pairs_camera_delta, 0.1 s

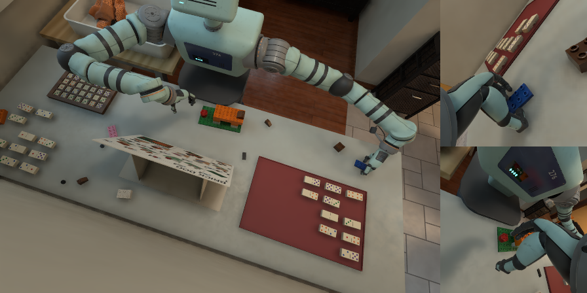R -146 -157 849, -4 43 90, 79 -53 29, 60, tips 13 3 105, 18 75 105, 3 76 105. L 614 90 936, -9 43 90, 49 -77 41, 27, tips 13 -12 91, 13 -67 92, 5 -37 62. Base. Camera 1597, 6 -39 -92

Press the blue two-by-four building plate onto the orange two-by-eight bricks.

R: position x=-47 y=+3 z=+1 rotation rx=-2.0 ry=+2.9 rz=+6.4 grip=+1 thumb thumb_x=+0 thumb_y=+0 thumb_z=+0 index index_x=+0 index_y=+0 index_z=+0 middle middle_x=+0 middle_y=+0 middle_z=+0 | L: position x=+0 y=+0 z=+0 rotation rx=+0.0 ry=+0.1 rz=+0.0 grip=-1 thumb thumb_x=+0 thumb_y=-1 thumb_z=+0 index index_x=+0 index_y=+0 index_z=+0 middle middle_x=+0 middle_y=+0 middle_z=+0
